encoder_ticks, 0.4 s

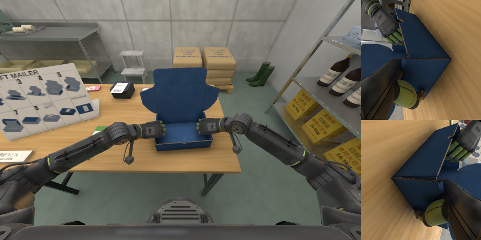R joints 38 47 -51 113 58 -53 -57, 483 -131 20, 62 -5 -79, -6 99 -11, 6, tips 13 37 124, 21 58 124, 4 59 124, -13 59 121, -28 58 109. L joints 38 51 -57 122 43 -47 -32, 457 120 28, 62 5 -78, -10 100 -1, 4, tips 12 -40 121, 21 -59 124, 4 -60 123, -12 -59 121, -28 -62 109. Torso joints 351. Base. Head 0 49. Camera 96 1 537, 66 0 -75, 0 -100 0
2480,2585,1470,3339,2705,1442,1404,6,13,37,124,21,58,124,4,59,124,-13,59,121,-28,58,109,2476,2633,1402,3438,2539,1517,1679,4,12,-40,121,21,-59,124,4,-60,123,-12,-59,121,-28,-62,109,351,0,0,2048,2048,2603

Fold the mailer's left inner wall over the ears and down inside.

2475,2585,1466,3335,2705,1449,1396,0,14,46,121,21,57,124,4,58,124,-13,59,121,-28,58,109,2489,2630,1402,3438,2557,1507,1676,0,15,-34,123,21,-63,125,4,-64,125,-12,-61,121,-28,-61,109,351,0,0,2048,2049,2603
